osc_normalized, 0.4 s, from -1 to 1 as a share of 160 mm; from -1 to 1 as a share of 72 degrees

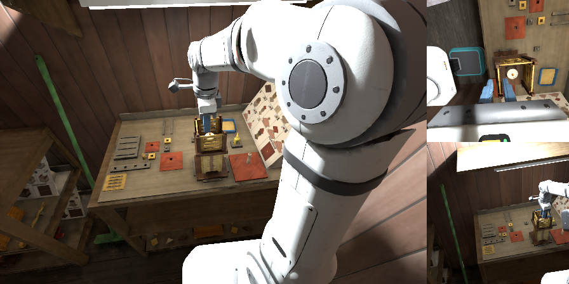R 467 120 314, 0 1 -100, 100 4 0, 21. Head -6 46. Camera 3 142 722, 69 -7 -72, -10 -100 0

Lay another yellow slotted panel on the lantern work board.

[0.009, -0.075, -0.281, -0.001, -0.004, -0.006, 0.69, 0.000, 0.000]
